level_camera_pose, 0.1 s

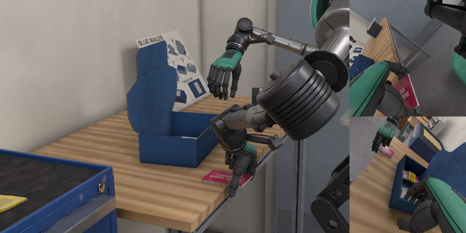R 152 352 1526, -7 99 -8, -55 -10 -83, 40, tips 15 20 125, 21 74 125, 4 74 125, -13 75 122, -27 77 109. L 143 486 1153, -12 98 14, -47 7 -88, 86, tips 15 4 124, 23 -97 125, 6 -98 125, -10 -41 66, -22 -39 59. Base. Camera 484, -1 26 96, 100 3 0
R538588631493599492445490417040t500500500i500500500m500500500r500500500l500500500 L536622538488598514453507412086t500500500i500500500m500500500r500500500l500500500 B500500500

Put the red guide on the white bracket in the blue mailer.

Rm500500499 L536622538488598514453507412076t500492500i500506500m500505500
